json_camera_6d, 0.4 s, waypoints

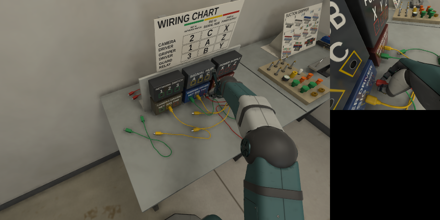R 235 -79 867, -55 18 81, 83 1 56, 2, tips 14 35 125, 18 60 127, 6 45 62. Base. Head 63 53. Camera 692, 0 -61 -80
{"arm": {"position": [0.235, -0.079, 0.867], "rotation": [-0.096, -0.984, 0.153, 0.826, 0.007, 0.563], "gripper": 0.002, "thumb": [0.014, 0.035, 0.125], "index": [0.018, 0.060, 0.127], "middle": [0.006, 0.045, 0.062]}, "base": [0.000, 0.000, 0.000], "head": [1.099, 0.921]}

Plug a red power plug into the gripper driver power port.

{"arm": {"position": [0.235, -0.081, 0.870], "rotation": [-0.008, -0.982, 0.189, 0.828, 0.099, 0.552], "gripper": 0.000, "thumb": [0.019, 0.055, 0.117], "index": [0.019, 0.039, 0.118], "middle": [0.006, 0.044, 0.064]}, "base": [-0.001, 0.000, 0.000], "head": [1.099, 0.921]}
